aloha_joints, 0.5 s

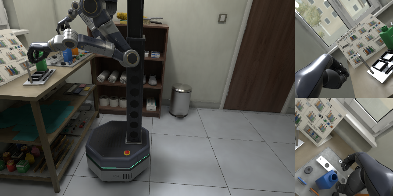R joints 56 35 -32 114 35 -105 -6, 445 -330 979, -1 0 -100, 100 8 -1, 47, tips 15 16 124, 24 78 125, 6 78 125, -10 40 66, -21 39 59. L joints -2 -31 33 135 56 -51 -40, 371 258 933, 49 -8 -87, -85 14 -50, 0, tips 14 -47 122, 22 -51 125, 3 -49 124, -12 -51 122, -28 -53 110. Torso joints 577. Base. Camera -144 1173 1199, -5 -89 -45, -100 3 5
[-0.035, -0.541, 0.584, 2.348, 0.975, -0.882, -0.705, 0.00, 0.014, -0.047, 0.122, 0.022, -0.051, 0.125, 0.003, -0.049, 0.124, -0.012, -0.051, 0.122, -0.028, -0.053, 0.110, 0.984, 0.612, -0.567, 1.998, 0.618, -1.829, -0.108, 0.49, 0.015, 0.016, 0.124, 0.024, 0.078, 0.125, 0.006, 0.078, 0.125, -0.010, 0.040, 0.066, -0.021, 0.039, 0.059, 0.577, 0.000, 0.000, 0.000]

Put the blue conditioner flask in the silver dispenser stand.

[-0.035, -0.541, 0.584, 2.348, 0.976, -0.882, -0.705, 0.00, 0.019, -0.072, 0.107, 0.019, -0.033, 0.116, 0.004, -0.042, 0.120, -0.012, -0.051, 0.122, -0.028, -0.054, 0.110, 0.997, 0.558, -0.586, 1.995, 0.584, -1.788, -0.143, 0.48, 0.015, 0.016, 0.124, 0.024, 0.078, 0.125, 0.006, 0.077, 0.125, -0.010, 0.040, 0.065, -0.021, 0.039, 0.059, 0.577, 0.000, 0.000, 0.000]
